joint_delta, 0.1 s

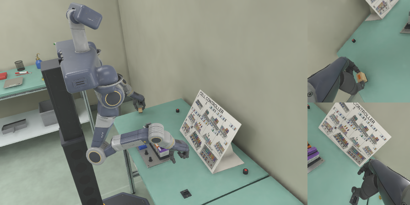R joints -1 -17 38 122 32 -78 -36, 330 -318 143, 0 0 -100, 100 9 0, 26, tips 15 19 124, 15 75 126, 6 43 74, -10 40 66, -21 39 60. L joints 4 9 55 85 28 -83 -81, 375 403 38, -1 1 -100, -94 34 1, 12, tips 15 -28 124, 16 -65 125, 7 -44 65, -9 -41 58, -21 -40 52. Torso joints 680. Base. Camera -68 -1171 986, 29 82 -49, 92 -38 -9

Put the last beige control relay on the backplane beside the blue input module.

R501499500501501500499500t500500500i500500500m500500500r500500500l500500500 L447434484592539498592488t502481494i502518494m500499498r499499499l500499499
